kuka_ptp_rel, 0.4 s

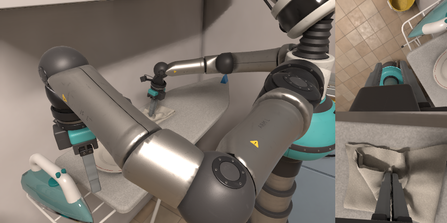R joints 75 13 -80 49 -109 70 37, 588 -57 896, 24 10 -97, 1 -99 -11, 2. L joints 106 92 -85 98 92 -111 70, 292 472 1098, 1 0 -100, 90 -45 0, 36. Torso joints 278. Camera -26 641 1435, 52 -70 -50, -81 -58 -3

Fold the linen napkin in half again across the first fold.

R: PTP_REL {A1 1.88, A2 -0.45, A3 -0.62, A4 1.32, A5 1.22, A6 2.83, A7 -7.94}
R: GRIP(0.0)
L: PTP_REL {A1 0.01, A2 0.04, A3 0.01, A4 0.06, A5 0.01, A6 -0.01, A7 0.02}
